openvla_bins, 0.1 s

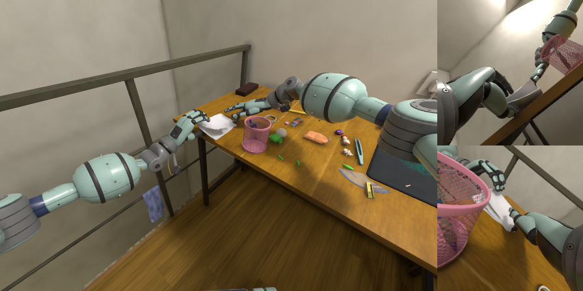R 116 -79 705, -16 72 68, -88 -42 23, 9, tips 55 104 74, 16 103 125, 4 153 102, -18 145 97. L -53 -75 644, 60 -22 77, -30 83 47, 32, tips 15 -23 125, 21 -70 126, 4 -71 125, -12 -71 122. Camera 1120, 0 -78 -63

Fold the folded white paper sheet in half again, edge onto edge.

128 128 128 128 128 128 30 128 128 128 131 129 128 128 128 128 128 128 128 128 128 128 128 128 128 84 128 128 128 128 128 128 128 128 128 128 128 128
